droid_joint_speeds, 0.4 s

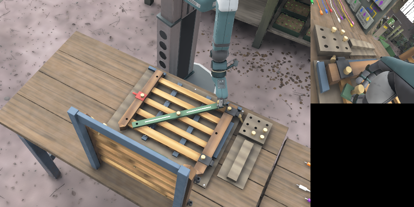R joints 41 51 117 -25 -1, 457 -324 80, 0 -1 -100, 76 -65 1, 24, tips 15 28 124, 24 67 125, 6 67 125. Torso joints 797. Base. Camera 846 -1114 1397, -38 37 -85, 70 72 0

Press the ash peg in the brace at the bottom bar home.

[0.00, -0.12, 0.03, 0.09, 0.00, 0.72, 0.000, -0.001, 0.002, 0.000, 0.000, 0.000, 0.000, 0.000, 0.000, 0.000, 0.000, 0.000, 0.000]
